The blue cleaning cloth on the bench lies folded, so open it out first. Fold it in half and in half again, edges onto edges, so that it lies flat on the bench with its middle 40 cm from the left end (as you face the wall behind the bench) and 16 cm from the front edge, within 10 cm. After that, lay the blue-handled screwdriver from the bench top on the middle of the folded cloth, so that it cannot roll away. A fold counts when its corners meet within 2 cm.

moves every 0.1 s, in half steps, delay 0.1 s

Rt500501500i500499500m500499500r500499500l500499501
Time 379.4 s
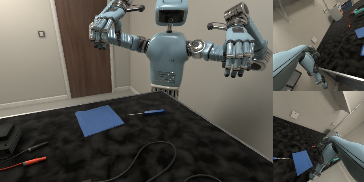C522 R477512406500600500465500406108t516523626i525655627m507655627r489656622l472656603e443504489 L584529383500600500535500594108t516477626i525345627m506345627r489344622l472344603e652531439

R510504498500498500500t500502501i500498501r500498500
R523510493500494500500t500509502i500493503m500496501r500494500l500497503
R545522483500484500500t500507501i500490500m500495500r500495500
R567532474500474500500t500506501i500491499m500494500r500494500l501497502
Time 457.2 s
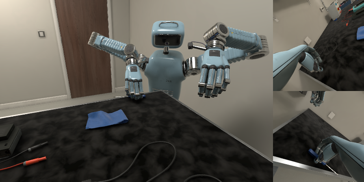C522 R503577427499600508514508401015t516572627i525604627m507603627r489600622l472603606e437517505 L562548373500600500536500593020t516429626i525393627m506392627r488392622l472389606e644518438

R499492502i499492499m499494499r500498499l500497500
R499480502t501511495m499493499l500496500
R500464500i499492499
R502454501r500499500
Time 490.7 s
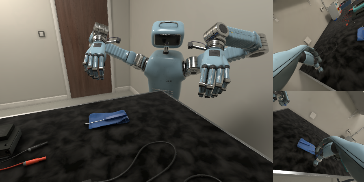C522 R462546415500600499504499400039t516561627i525617628m506617627r489618623l473620606e434523520 L562548373500600500535500594027t516433626i524389627m506389627r488389622l472386606e644516439

hold
hold
hold
hold
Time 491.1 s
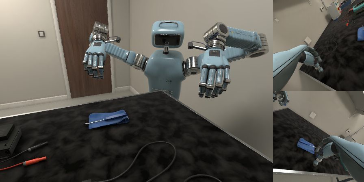C522 R462546415500600500504500400039t516561627i525617628m506617627r489618623l473620606e434523520 L562548373500600500535500594027t516433626i524389627m506389627r488389622l472386606e644516439

hold
hold
hold
hold
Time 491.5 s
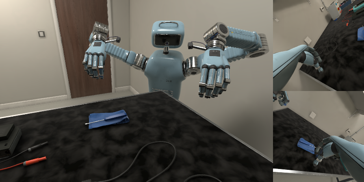C522 R462546415500600500504500400039t516561627i525617628m506617627r489618623l473620606e434523520 L562548373500600500535500594027t516433626i524389627m506389627r488389622l472386606e644516439

hold
hold
hold
hold
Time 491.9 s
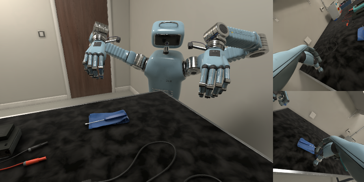C522 R462546415500600500504500400039t516561627i525617628m506617627r489618623l473620606e434523520 L562548373500600500535500594027t516433626i524389627m506389627r488389622l472386606e644516439

done
